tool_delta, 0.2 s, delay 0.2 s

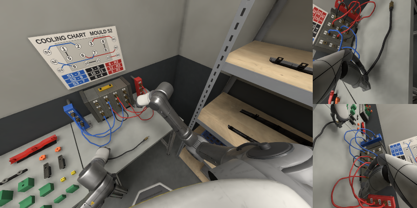R -78 507 456, -3 88 47, -100 0 -7, 9, tips 17 32 122, 18 69 124, 7 47 80, -11 43 71. L -313 681 188, -39 92 0, -2 0 -100, 0, tips 18 -40 122, 19 -62 123, 7 -48 69, -11 -46 61. Base. Camera 712, 0 73 69, 100 0 0

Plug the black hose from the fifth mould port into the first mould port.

R500500500500500500499t500500500i500500500m500500500r500500500 L497495498504501511500t500495499i500504499m500500500r500500500 B500500500
